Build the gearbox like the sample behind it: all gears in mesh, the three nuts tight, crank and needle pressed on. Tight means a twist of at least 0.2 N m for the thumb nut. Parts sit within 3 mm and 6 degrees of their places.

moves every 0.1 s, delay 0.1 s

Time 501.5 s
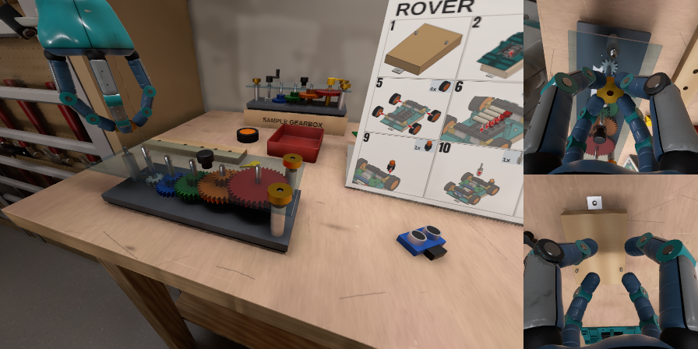C532 R661513239500600500457500590037t500475623i526500623m500525623r475500623e633457173 L450519315500600499441500581018t500514623i515500623m500482623r483500623e379456307 E526533

L492506503501496500500i484499491m498520490r518499491
L495504501501497500500i484499491m498520490r518499491
L498501500i484499492m498520490r518499491
L499499500i484499492m498520490r518499491
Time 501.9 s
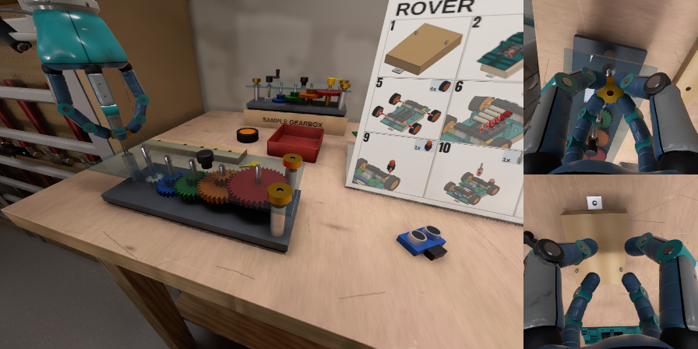C532 R661514239500600500457500590037t500475623i526500623m500525623r475500623e633457173 L447522316500600500436500577018t500514623i515500623m500482623r483500623e376455304 E526533

Li484499492m498520490r518499491
Li484499491m498520489r518499491
Li484499491m498520490r518499491
Li484499491m498520490r518499491
L500499499500499500500i484499491m498520489r518499491
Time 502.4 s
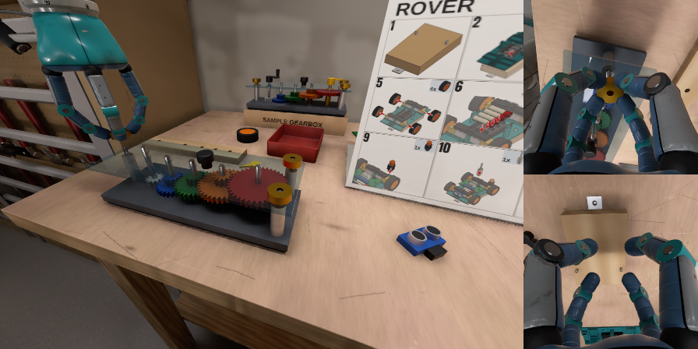C532 R661514239500600500457500590037t500475623i526500623m500525623r475500623e633457173 L447522316500600500436500577018t500514623i515500623m500482623r483500623e376455304 E526533

L500499499500497500500i484499492m498520490r518499491
L499499499500493500500i484499492m498520490r518499491
L499499499500490500500i484499492m498520490r518499491
L500499499500487500500i484499491m498520489r518499491
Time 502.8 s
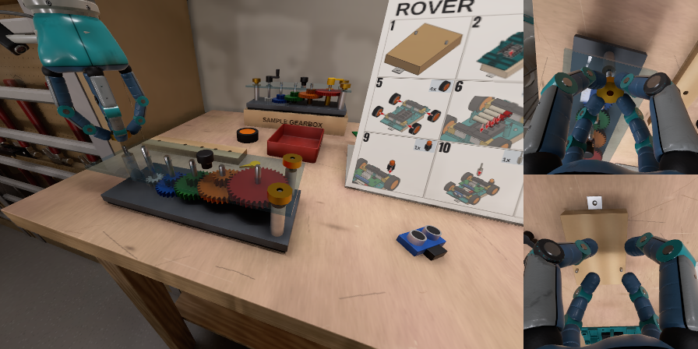C532 R661514239500600500457500590037t500475623i526500623m500525623r475500623e633457173 L446522316499600500432500573018t500514623i515500623m500482623r483500623e376456304 E526533

L500499499500485499500i484499491m498520489r518499491
L499500499500484499500i484499491m498520489r518499491
L499500498500484500500i484499492m498520490r518499491
L499500498500485500500i484499492m498520490r518499491
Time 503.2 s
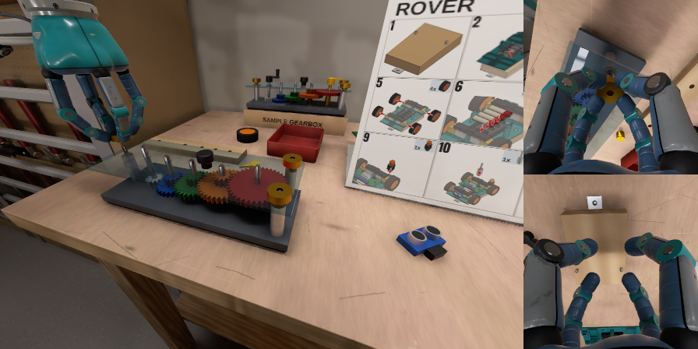C533 R663515240500600500457500590037t500475623i526500623m500525623r475500623e635458173 L448524316500600500418500557018t500514623i515500623m500482623r483500623e378457303 E526533

L500500499500485499500i484499492m497520490r518499491
L500500499501486499500t499487493i484499491m497520489r518499491
L499500499501489500500t499487493i484499491m497520489r518499491
L499499499500492500500t499487493i484499491m497520489r518499491
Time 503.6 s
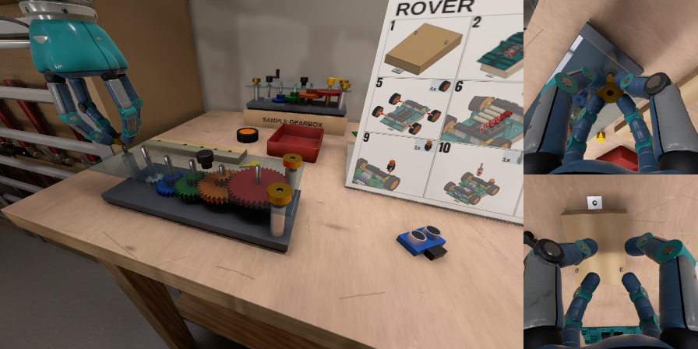C532 R661513239500600500457500590037t500475623i526500623m500525623r475500623e633457173 L446524315501600500407501537018t500514623i515500623m500482623r483500623e376456303 E526533

Lt499487493i484499492m497520490r518499491
L500498500500498500500t499487493i484499492m497520490r518499491
Lt499487493i484499492m497520490r518499491
Lt499487493i484499492m497520490r518499491
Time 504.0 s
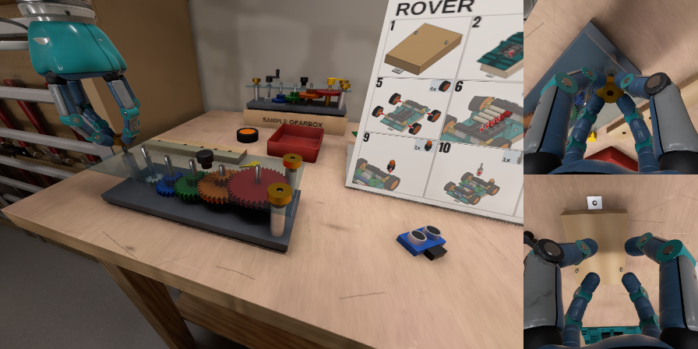C532 R661514239500600500457500590037t500475623i526500623m500525623r475500623e633457173 L446524315501600500404501529018t500514623i515500623m500482623r483500623e376456303 E526533

Lt499487493i484499491m497520489r518499491
Lt499487493i484499491m497520489r518499491
Lt499487493i484499491m497520489r518499491
L500499499t499487493i484499492m497520490r518499491
L499499499t499487493i485499492m497520490r518499491
Lt499487493i485499492m497520490r518499491
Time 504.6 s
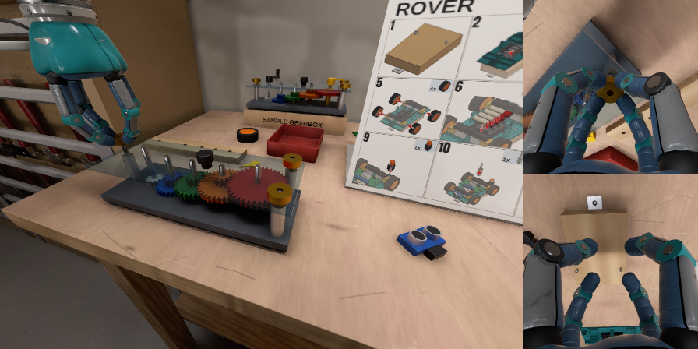C532 R661514239500600500457500590037t500475623i526500623m500525623r475500623e633457173 L446524315501600501404501529018t500514623i515500623m500482623r483500623e376456303 E526533

Lt499487493i484499492m497520490r518499491
L499499499t499487493i484499492m497520490r518499491
L499500499t499487493i485499492m497520490r518499491
Lt499487493i484499492m497520490r518499491
L500500500t499487493i484499492m497520490r518499491
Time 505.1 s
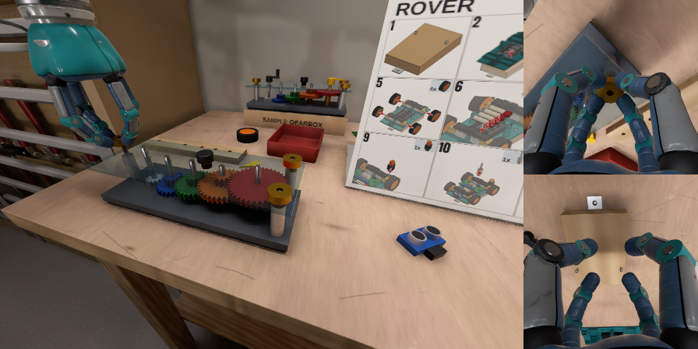C532 R661514239500600500457500590037t500475623i526500623m500525623r475500623e633457173 L446524315501600501404501529018t500514623i515500623m500482623r483500623e375456303 E526533

L500500500t499487493i484499492m497520490r518499491
Lt499487493i484499491m497520489r518499491
L499499500t499487493i484499491m497520489r518499491
Li484499492m497520490r518499491
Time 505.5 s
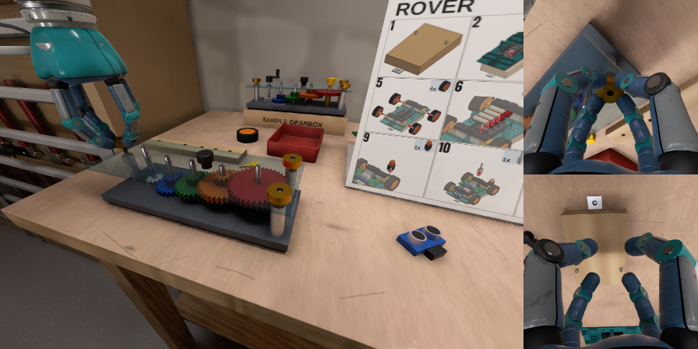C532 R661514239500600500457500590037t500475623i526500623m500525623r475500623e633457173 L446525315501600501404501529018t500514623i515500623m500482623r483500623e375456303 E526533

Lt499487493i485499492m497520490r518499491
Li485499492m497520490r518499491
Li485499492m497520490r518499491
Li485499492m497520490r518499491
L500499499i485499492m497520490r518499491
L500500499i485499492m497520490r518499491
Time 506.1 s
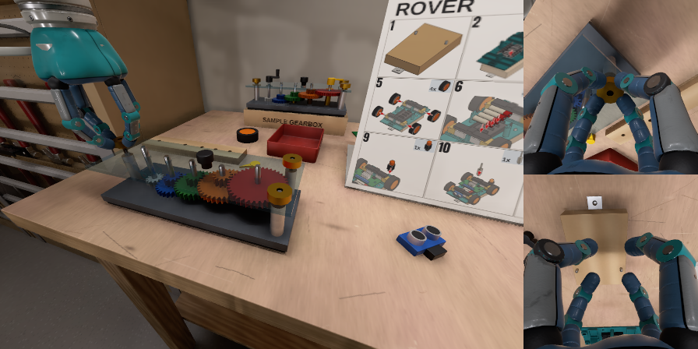C533 R663515240500600500457500590037t500475623i526500623m500525623r475500623e635458173 L448526315501600500404501529018t500514623i515500623m500482623r483500623e377458303 E526533

Li485499492m497520490r518499491
L500500499i485499492m497520490r518499491e501497501
L500500499i485499492m497520490r518499491
L499500499500502500500i485499492m497520490r518499491
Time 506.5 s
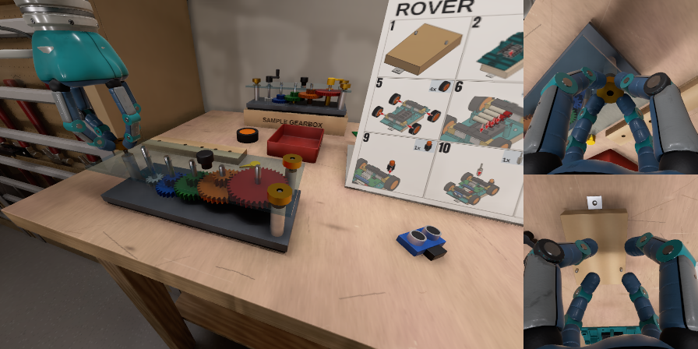C532 R661514239500600500457500590037t500475623i526500623m500525623r475500623e633456173 L446526315501600500404501529018t500514623i515500623m500482623r483500623e376456303 E526533

L499500500500508500500i485499492m497520490r518499491
L499499500500516500500t499487494i485499492m497520490r519499491
L499498500500519500500t499486492i482499490m497523487r521499489
L499499500500520500500t499487493i485499492m497521489r519499490
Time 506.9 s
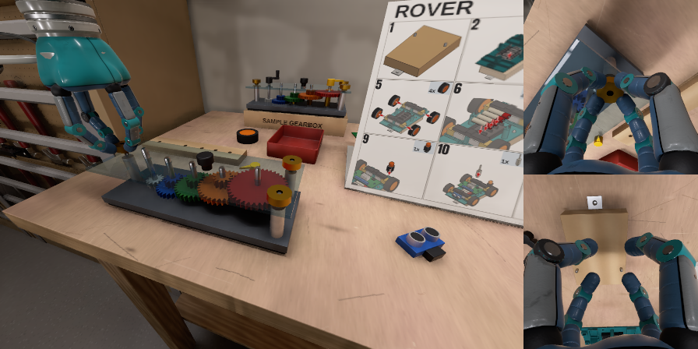C533 R663516240500600500457500590037t500475623i526500623m500525623r475500623e635458173 L448528315501600501409501541019t500514623i515500623m500482623r483500623e378458303 E526533

L499499500500520501500t499486492i482499490m497523487r521499488
L499499500501520501500t499484491i480499488m496525485r523499487
L499499500501520500500t499483490i478499486m496527483r525499485
L499499500500520500500t499483490i478499487m496527484r525499486
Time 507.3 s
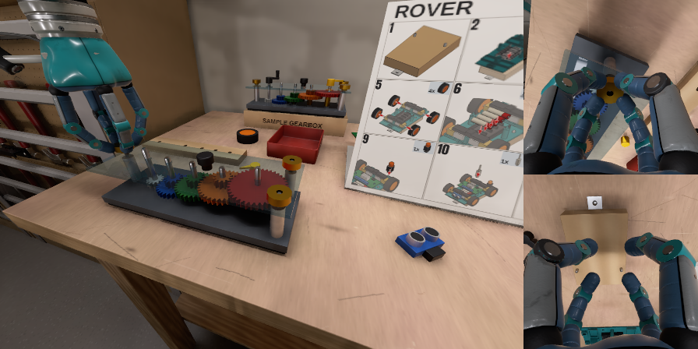C533 R663516240500600500457500590037t500475623i526500623m500525623r475500623e635458173 L448528316500600501425500566018t500514623i515500623m500482623r483500623e378458304 E526533

L499499500500519500500t499483490i478499487m496526484r525499485
L499499499500519500500t499483490i479499487m496526484r525499485
L500499499500520500500t499483490i479499487m496526484r525499485
L500499499500520500500t499483490i479499487m496526484r524499485
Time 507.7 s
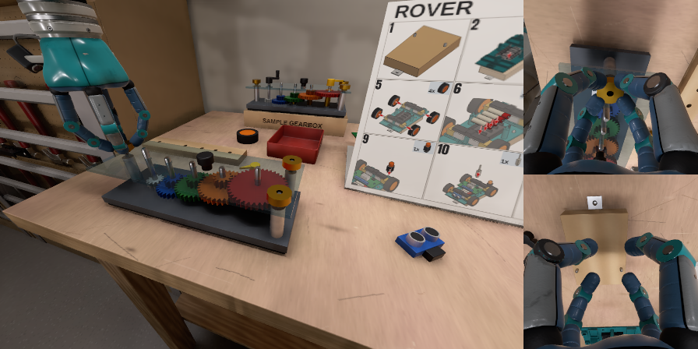C533 R663516240500600500457500590037t500475623i526500623m500525623r475500623e635458173 L448528316501600501447500585018t500514623i514500622m500482623r483500623e378458303 E526533

L500499499500520500500t499483490i479499487m496526484r525499485
L500499499500520500500t499483490i479499487m496526484r525499485
L500499499500519500500t499483490i479499487m496526485r524499486
L500499499500519500500t499482490i479499487m496526485r524499486
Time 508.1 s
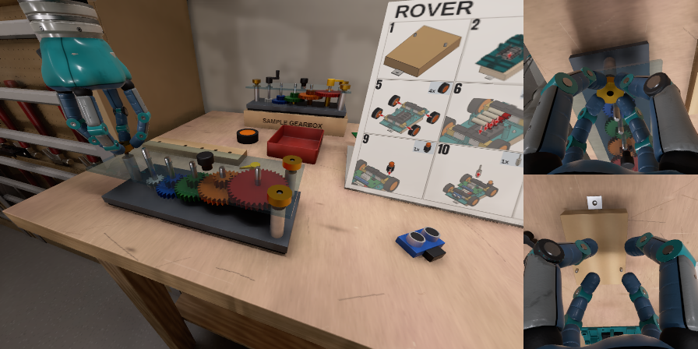C532 R661514239500600500457500590037t500475623i526500623m500525623r475500623e633457173 L446527316501600501476500597018t500514623i515500622m500483623r483500623e376457304 E526533

L500499499501520501500t499482490i479499487m496526484r525499485
L500499499501520500500t499482490i479499487m496526484r525499485
L500499499500520500500t499482490i479499488m496526485r525499486
L499499498500519500500t499482490i479499488m496526485r525499486
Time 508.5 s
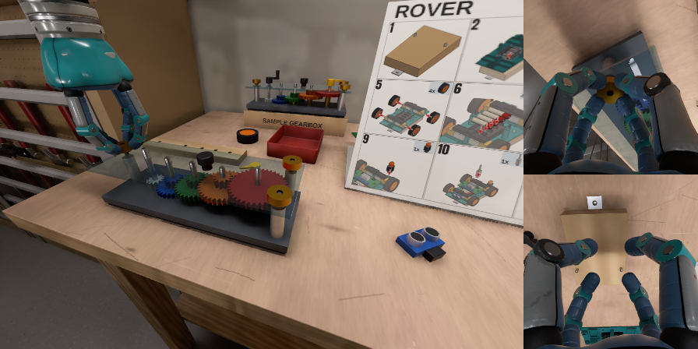C533 R663516240500600500457500590037t500475623i526500623m500525623r475500623e635458173 L448528316501600501505499600018t500514623i515500622m500483623r483500623e378459304 E526533

L500499498500519500500t499482490i479499488m496526485r525499486e501497500
L500499498500520500500t499482489i479499487m496526484r525499485
L500499498500520500500t499482490i479499487m496526485r525499485
L500499498500520500500t499482490i479499487m496525485r525499485
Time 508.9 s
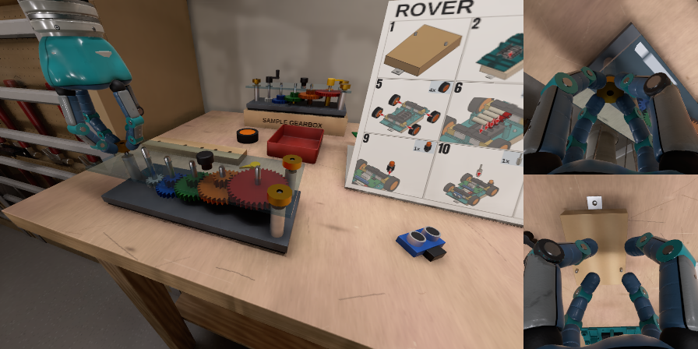C532 R661514239500600500457500590037t500475623i526500623m500525623r475500623e633457173 L446527316501600501534499594018t500514623i515500623m500483623r483500623e376457304 E526533

L500499498500520501500t499482490i479499487m496525485r525499485
L500499498500520501500t499482490i478499487m496525485r525499485
L499499498500520500500t499482489i478499487m496526484r525499485
L499498498500519500500t499482490i478499487m496525485r525499485
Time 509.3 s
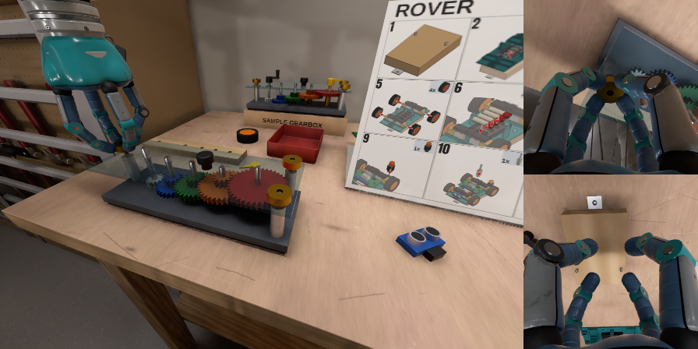C532 R661514239500600500457500590037t500475623i526500623m500525623r475500623e633457173 L447527316500600501561499579018t500514623i515500623m500483623r483500623e376457305 E526533

L499498498500519500500t499482490i479499488m496526485r524499486
L499498498500520500500t499482489i478499487m496526485r525499485
L499498498500520500500t499482490i478499487m496526485r525499485
L499498498500520500500t499482489i478499487m496525485r525499485
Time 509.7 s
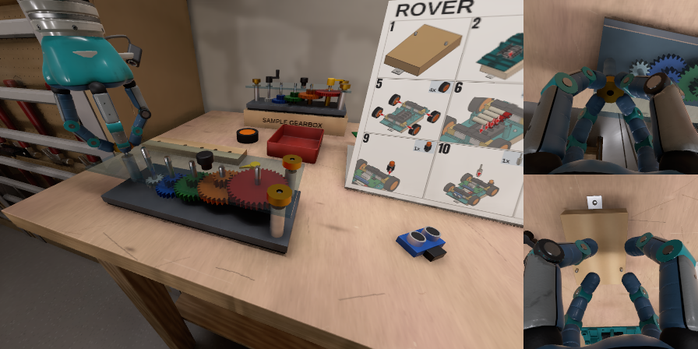C533 R663515240500600500457500590037t500475623i526500623m500525623r475500623e635458173 L449528316501600501581499558018t500514623i515500623m500483623r483500623e378459304 E526533

L499498498500519500500t499482489i478499487m496525485r525499485
L499499498500518501500t499482489i478499487m496525485r525499485
L499499498500511501500t499482490i478499487m496525485r525499485
L499498499500504500500t499482490i478499487m496525485r524499485
